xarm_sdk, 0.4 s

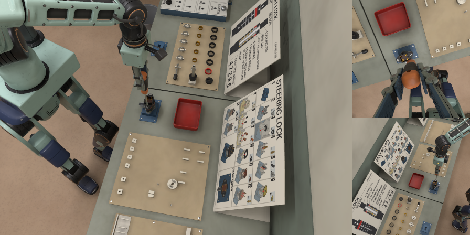R 394 171 1048, 0 0 -100, 29 -96 0, 31. Base. Camera 762 -244 1768, -24 42 -87, 87 50 0
arm.set_servo_cartesian([394.4, 171.2, 1047.5, -179.8, 0.1, 17.0])
arm.set_gripper_position(190)
base.move(0.0, 0.0, 0.0)

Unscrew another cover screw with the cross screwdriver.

arm.set_servo_cartesian([393.8, 172.4, 1051.8, -179.9, 0.1, -1.1])
arm.set_gripper_position(133)
base.move(-0.1, -0.1, 0.0)
